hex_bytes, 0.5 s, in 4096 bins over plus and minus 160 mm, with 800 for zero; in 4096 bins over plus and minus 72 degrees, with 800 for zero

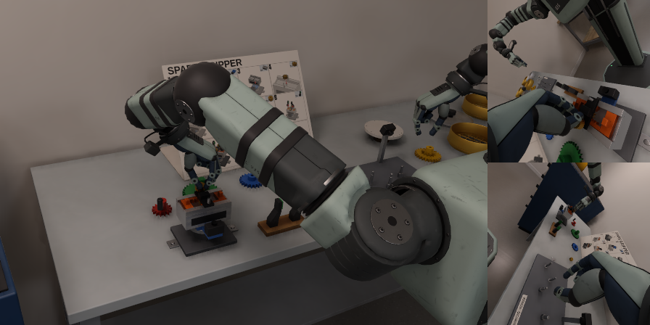R 466 502 1049, 1 100 0, -100 1 -4, 10, tips 12 23 104, 12 56 105, 5 37 62, -8 34 55. L -57 569 880, 1 100 1, -99 1 -12, 3, tips 25 -36 102, 20 -51 106, 5 -53 105, -8 -35 50. Base. Camera 1520, 3 51 86, 100 -6 0

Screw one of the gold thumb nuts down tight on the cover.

8048047FE800800800DF98008008008008008008008008008008008007EF7FA8038067F9391A2B7C081E7F87EF7CF7F18007EB7F57FD7FA81F800800800
